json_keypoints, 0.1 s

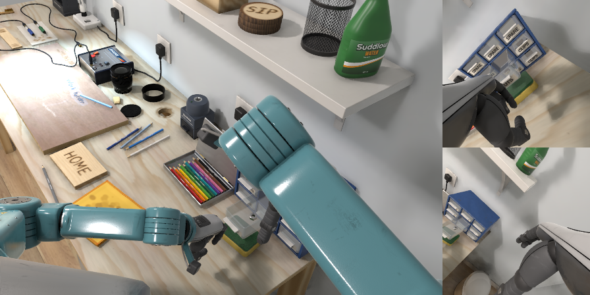R 477 73 422, 0 0 -100, 100 0 0, 96, tips 15 -12 123, 21 106 124, 4 106 125. L 510 297 50, 10 2 -99, -98 -17 -10, 9, tips 17 -30 107, 18 -64 108, 6 -43 74. Camera 152 -136 863, 49 57 -66, 79 -60 6
{"right": {"points": [476.8, 73.4, 541.9, 418.6, 73.3, 422.0, 534.6, 73.3, 421.8], "thumb": [15.0, -11.9, 123.1], "index": [21.2, 105.6, 124.3], "middle": [4.0, 106.1, 125.3]}, "left": {"points": [497.7, 294.1, 169.3, 495.5, 294.1, 48.5, 524.3, 299.1, 51.5], "thumb": [17.5, -29.6, 106.6], "index": [17.6, -64.4, 107.6], "middle": [6.5, -43.5, 73.8]}}

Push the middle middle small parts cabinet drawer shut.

{"right": {"points": [476.8, 73.2, 542.2, 418.7, 73.1, 422.3, 534.7, 73.1, 422.1]}, "left": {"points": [526.6, 294.4, 166.3, 524.2, 294.4, 45.4, 553.2, 299.3, 48.5], "thumb": [17.4, -29.6, 106.6], "index": [17.5, -64.3, 107.5], "middle": [6.4, -43.7, 73.6]}}
